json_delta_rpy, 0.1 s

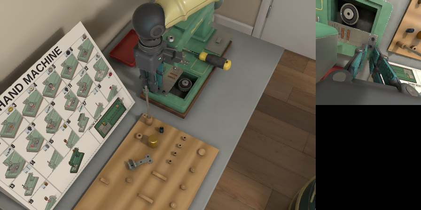R 931 23 76, 0 1 -100, 23 97 0, 17. Base. Camera 727 605 840, 17 -54 -82, -96 -29 -1

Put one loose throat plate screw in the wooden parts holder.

{"arm": {"position": {"x": -0.3, "y": -0.5, "z": -3.7}, "grip": 0.15}}
